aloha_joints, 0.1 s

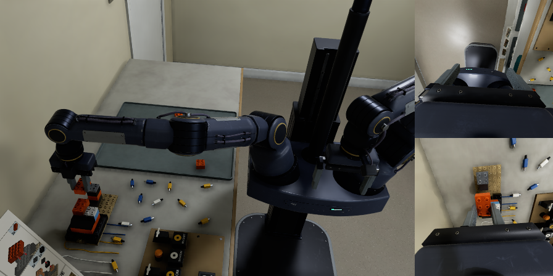R joints 34 54 -86 47 58 90 93, 307 -729 140, -1 0 -100, -1 100 0, 31. L joints -42 20 10 100 -16 77 58, 309 -21 264, 0 0 -100, 0 -100 0, 110. Torso joints 480. Base. Camera 945 -304 906, -77 -7 -64, -12 99 4
[-0.739, 0.344, 0.171, 1.742, -0.277, 1.350, 1.008, 1.00, 0.601, 0.950, -1.498, 0.826, 1.017, 1.577, 1.627, 0.28, 0.480, 0.000, 0.000, 0.000]

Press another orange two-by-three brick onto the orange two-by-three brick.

[-0.739, 0.344, 0.171, 1.742, -0.277, 1.350, 1.008, 1.00, 0.602, 0.972, -1.479, 0.784, 1.025, 1.571, 1.676, 0.00, 0.480, 0.000, 0.000, 0.000]
